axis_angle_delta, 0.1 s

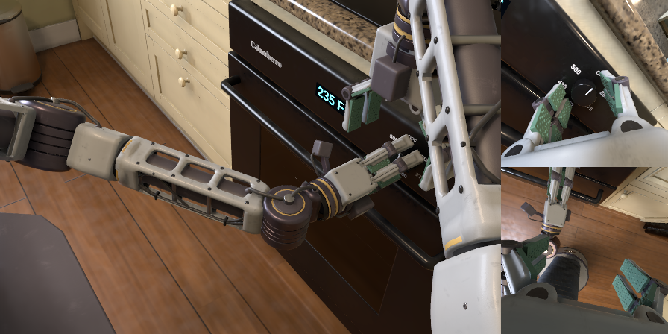R 611 -69 950, 0 0 -100, 0 -100 0, 112. L 774 46 770, 100 0 0, 0 -46 89, 62. Camera 211 -359 1339, 41 62 -67, 83 -56 0

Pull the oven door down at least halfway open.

right position: 0.1 0.0 -0.1
left position: -0.1 -0.1 -0.1; rotation: -1.00 0.08 -0.05 0.3
